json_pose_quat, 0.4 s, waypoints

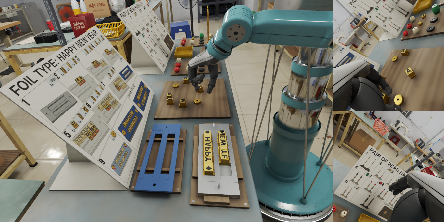R 464 -89 320, 0 0 -100, 100 0 0, 96, tips 15 -12 123, 21 106 124, 4 106 125. L 324 259 57, 0 0 -100, -96 28 0, 14, tips 15 -26 124, 15 -67 125, 6 -44 74. Base. Camera 170 822 379, 38 -73 -56, -92 -38 -13
{"right": {"position": [0.464, -0.089, 0.320], "rotation": [0.000, 0.707, 0.707, 0.000], "gripper": 0.096, "thumb": [0.015, -0.012, 0.123], "index": [0.021, 0.106, 0.124], "middle": [0.004, 0.106, 0.125]}, "left": {"position": [0.324, 0.259, 0.057], "rotation": [0.003, -0.601, 0.799, 0.001], "gripper": 0.014, "thumb": [0.015, -0.026, 0.124], "index": [0.015, -0.067, 0.125], "middle": [0.006, -0.044, 0.074]}, "base": [0.000, 0.000, 0.000]}

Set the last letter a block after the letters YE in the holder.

{"left": {"position": [0.355, 0.193, 0.052], "rotation": [0.001, -0.540, 0.842, -0.001]}}
